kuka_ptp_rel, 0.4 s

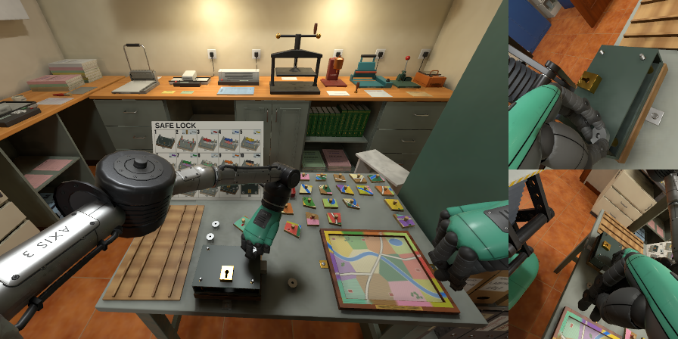R joints 7 55 17 129 105 -105 -48, 296 -262 1081, 0 0 -100, -2 100 0, 0, tips 15 66 114, 24 45 124, 5 40 119, -10 43 56, -22 42 51. L joints 84 1 -111 51 109 -102 -160, 446 46 876, 0 0 -100, 87 -49 1, 7, tips 19 -35 123, 24 -59 126, 5 -56 124, -10 -43 56, -23 -42 51. Torso joints 325. Base. Head 6 34. Camera 110 8 1396, 80 9 -60, 11 -99 -1

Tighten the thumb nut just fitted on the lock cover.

R: PTP_REL {A1 -0.23, A2 -0.09, A3 0.27, A4 0.08, A5 0.01, A6 -0.08, A7 -0.06}
R: SET_thumb({thumb_x 0.5, thumb_y 4.1, thumb_z -2.6})
R: SET_index({index_x -0.6, index_y -1.5, index_z -1.4})
R: SET_middle({middle_x -0.3, middle_y -1.9, middle_z -1.5})
L: PTP_REL {A1 0.47, A2 -0.01, A3 -0.34, A4 2.00, A5 -2.11, A6 -0.13, A7 -3.26}
L: GRIP(0.0)
L: SET_thumb({thumb_x 0.6, thumb_y -1.1, thumb_z -0.7})
L: SET_index({index_x -0.6, index_y 1.8, index_z -0.1})
L: SET_middle({middle_x -0.2, middle_y 2.3, middle_z -0.6})
